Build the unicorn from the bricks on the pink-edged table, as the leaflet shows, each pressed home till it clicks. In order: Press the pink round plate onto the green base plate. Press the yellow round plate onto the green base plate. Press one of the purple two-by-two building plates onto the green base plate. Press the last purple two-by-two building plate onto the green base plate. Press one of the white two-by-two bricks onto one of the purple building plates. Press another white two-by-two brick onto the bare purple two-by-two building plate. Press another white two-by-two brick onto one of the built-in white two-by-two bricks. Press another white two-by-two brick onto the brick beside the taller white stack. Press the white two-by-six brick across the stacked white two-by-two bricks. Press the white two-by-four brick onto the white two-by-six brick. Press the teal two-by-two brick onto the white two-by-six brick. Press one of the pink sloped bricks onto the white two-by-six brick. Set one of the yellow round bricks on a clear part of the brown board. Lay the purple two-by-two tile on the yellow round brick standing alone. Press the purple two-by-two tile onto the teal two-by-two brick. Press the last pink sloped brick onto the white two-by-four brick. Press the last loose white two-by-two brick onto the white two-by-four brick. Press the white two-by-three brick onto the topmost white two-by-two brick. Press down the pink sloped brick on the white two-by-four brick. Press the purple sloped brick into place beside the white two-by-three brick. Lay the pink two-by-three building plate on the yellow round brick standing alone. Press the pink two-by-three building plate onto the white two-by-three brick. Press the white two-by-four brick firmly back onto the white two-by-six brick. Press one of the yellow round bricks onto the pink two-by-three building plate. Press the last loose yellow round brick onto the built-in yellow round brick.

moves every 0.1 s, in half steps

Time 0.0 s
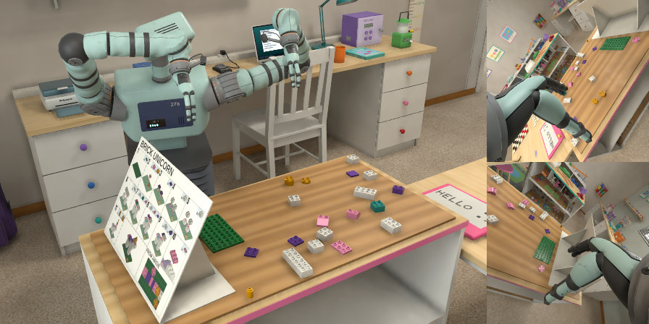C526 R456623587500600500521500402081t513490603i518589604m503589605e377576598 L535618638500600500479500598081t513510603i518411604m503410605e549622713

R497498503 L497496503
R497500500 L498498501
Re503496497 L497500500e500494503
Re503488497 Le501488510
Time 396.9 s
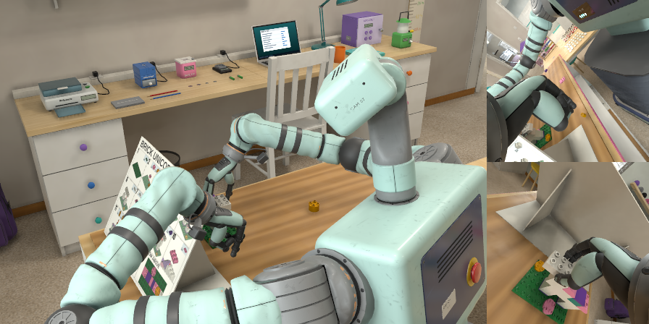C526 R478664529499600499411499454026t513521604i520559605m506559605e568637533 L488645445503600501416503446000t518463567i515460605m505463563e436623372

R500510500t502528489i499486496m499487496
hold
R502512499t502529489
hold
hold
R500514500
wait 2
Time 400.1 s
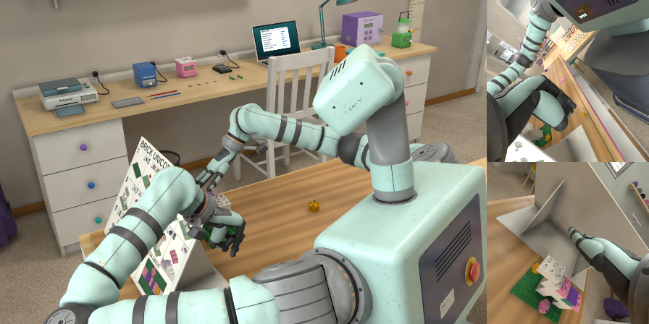C526 R478658529500600499411500454022t550586563i522617585m504624590e568633534 L488645445503600501416503446000t518463567i515460605m505463563e436623372

Rt495482510i492454523m499444513
Rt487470510i494434517m501419486
Rt476463502i498442506m502434465
Rt476468496i500465498m503468463
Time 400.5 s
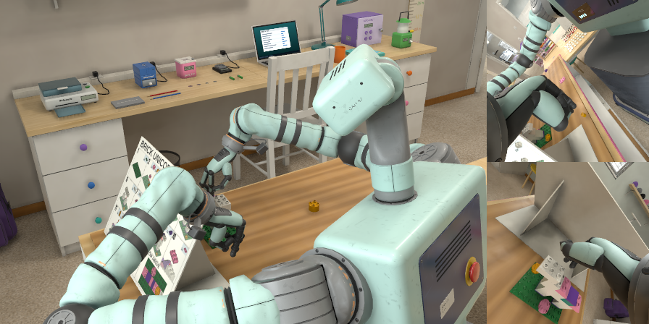C526 R478658529500600499411500454000t536560573i514555608m504544584e568633534 L488645445503600501416503446000t518463567i515460605m505463563e436623372

Rt484479495
Rt491490498i500495498
Rt495496498m500500496
R500496500
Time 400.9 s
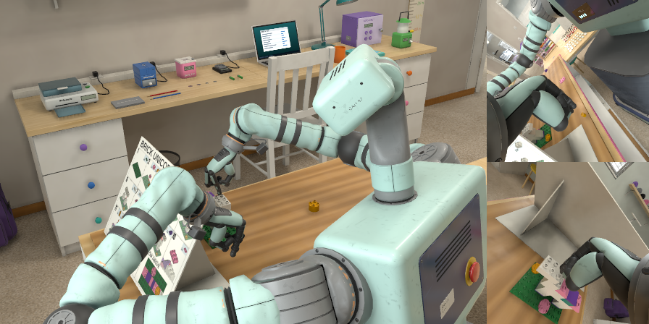C526 R478658529500600499411500454000t520538570i514541605m505537565e568633534 L488645445503600501416503446000t518463567i515460605m505463563e436623372

R498496504t499499499i500501500
R496496508503500500500t499500499i500501501
R496496508t499500498
R500500506
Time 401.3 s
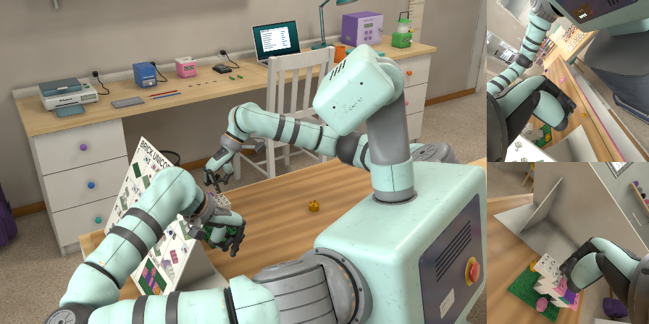C526 R477657530500600500411500454000t518537568i515540604m505537563e566632533 L488645445503600501416503446000t518463567i515460605m505463563e436623372

R501508502
R502512499
R502512499
R502510499
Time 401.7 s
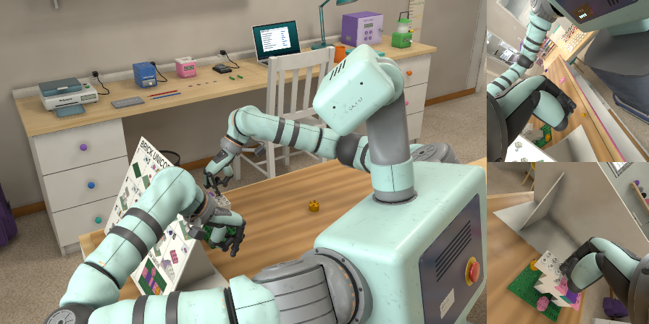C526 R477660531500600500411500454000t518537567i515540604m505537563e566634533 L488645445503600501416503446000t518463567i515460605m505463563e436623372

R502508499
R502508499
R502508499
R503504500
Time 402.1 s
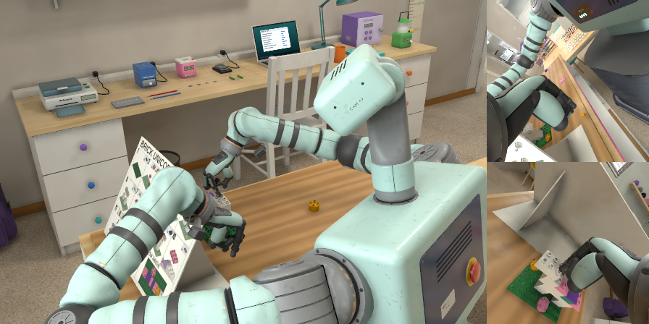C526 R477661531500600500411500454000t518537567i515537603m505537563e566634533 L488645445503600501416503446000t518463567i515460605m505463563e436623372

R503496500i499503501
R504484499
R503472497i499503501
R503468497i500500501
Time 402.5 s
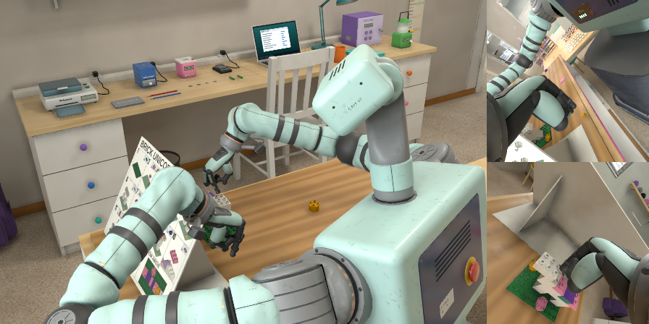C526 R477657531500600500411500454000t518537567i514541605m505537563e566632533 L488645445503600501416503446000t518463567i515460605m505463563e436623372

R503472497
R502480499
hold
hold
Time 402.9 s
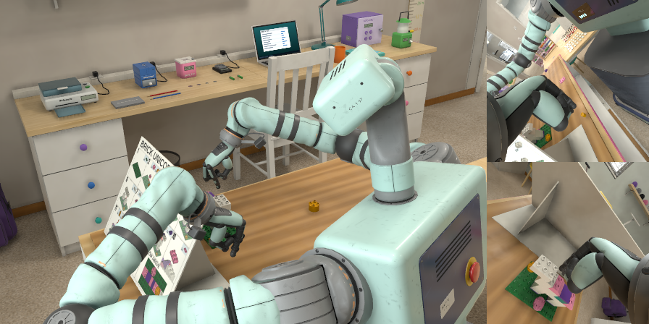C526 R477654531500600500411500454000t518537568i515539604m505537563e566630534 L488645445503600501416503446000t518463567i515460605m505463563e436623372

hold
R502502499
R502506499
R500508500
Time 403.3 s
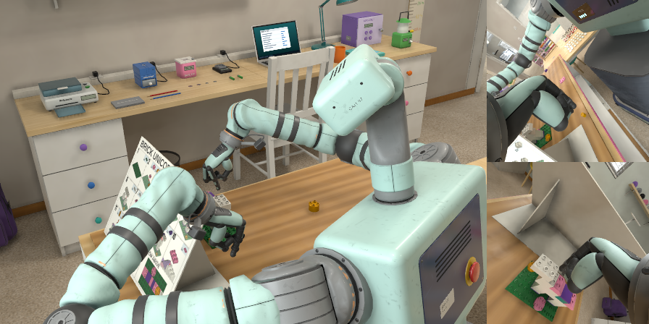C526 R477656531500600500411500454000t518537568i515539604m505537563e566631534 L488645445503600501416503446000t518463567i515460605m505463563e436623372

R500508500
R502510499
R503514497
R502514499
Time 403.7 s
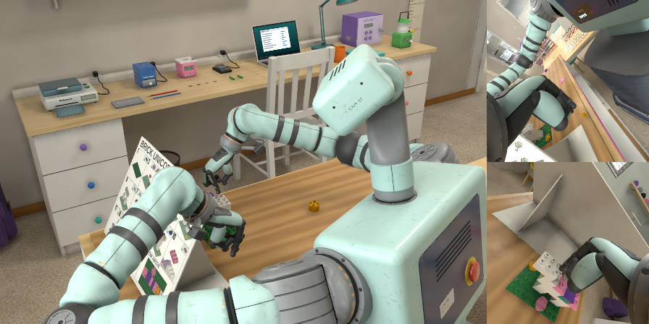C526 R477659531500600500411500454000t518537568i515539604m505537563e566632533 L488645445503600501416503446000t518463567i515460605m505463563e436623372

R502512499
R502510499
R503508497
R503508497i500502501
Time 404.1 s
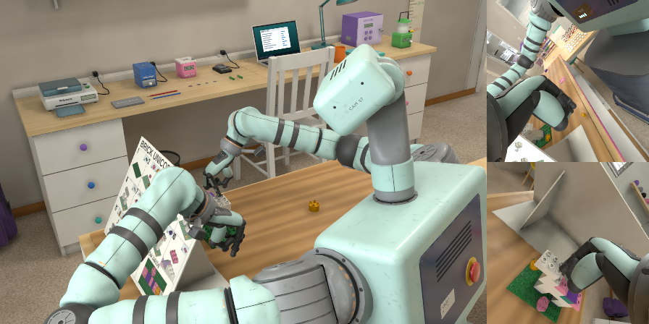C526 R477661531500600500411500454000t518537568i515537604m505537563e566634533 L488645445503600501416503446000t518463567i515460605m505463563e436623372

R502504499
R502496499
R503486500i499504501
R503474500i499504501
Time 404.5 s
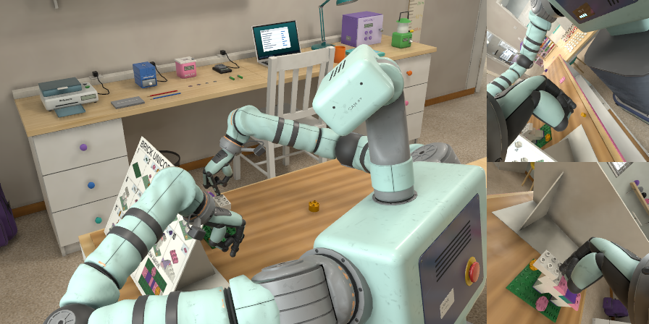C526 R477659531500600500411500454000t518537568i515539604m505537563e566633533 L487645445503600501416503446000t518463567i515460605m505463563e436623372

R503466497
R503470497i500499500
R502478499i500499500
R502488499
